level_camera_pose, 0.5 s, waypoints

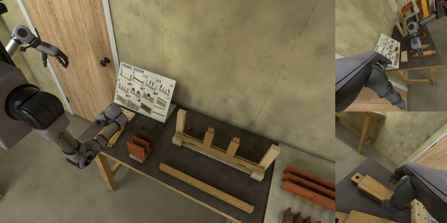R -374 1078 829, 0 100 0, -87 0 49, 54, tips 15 12 124, 24 81 125, 5 81 125, -11 40 66, -27 37 59. L -634 767 1035, -1 100 0, -100 -1 -5, 96, tips 15 12 123, 26 -105 124, 5 -106 125, -16 -106 122, -40 -102 103. Base. Camera 1141, 2 74 67, 100 -2 0
R406770457500600500413500549054t500500500i500500500m500500500r500500500l500500500 L341692509499600500400499495096t500500500i500500500m500500500r500500500l500500500 B500500500

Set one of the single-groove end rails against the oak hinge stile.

R406781457500600500413500549054t500499500m500499500
